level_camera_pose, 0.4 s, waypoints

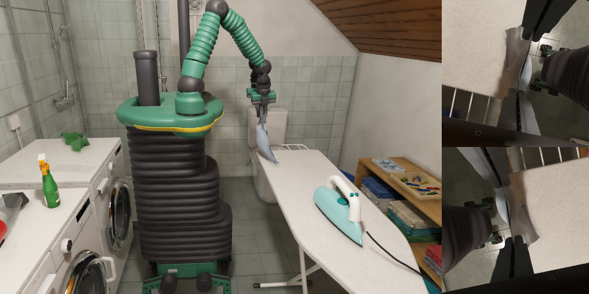R 211 408 1335, 8 99 14, 99 -9 7, 2. L 205 407 1437, 11 99 -13, -99 10 -7, 2. Base. Camera 1524, 0 38 92, 100 0 0
R553602584508599514599491507002 L551602609511599487401510493002 B500500500

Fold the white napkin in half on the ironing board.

R566588586512598515599487507000 L564587612515598488401514493000
